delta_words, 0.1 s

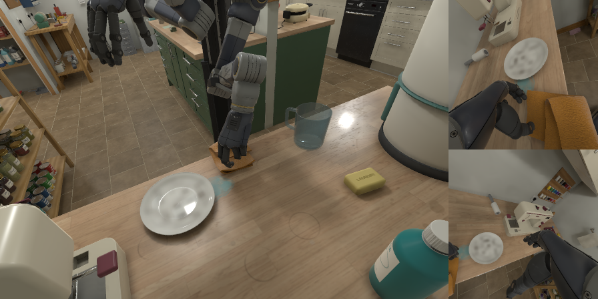R -208 122 495, 0 100 0, -33 0 -94, 96, tips 15 -12 123, 21 106 124, 4 106 125, -13 107 122, -28 104 102. L -13 425 478, 10 98 18, 54 -21 82, 50, tips 15 -14 125, 24 -79 126, 7 -79 125, -10 -41 66, -22 -39 59. Camera 487, -7 65 76, 99 10 0

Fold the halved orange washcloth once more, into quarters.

R right 0 tipaway 0 L right 2 down 4 tipnear 3 cw 8 tipleft 2 close 1t500500500i500500500m500500500r500500500l500500500
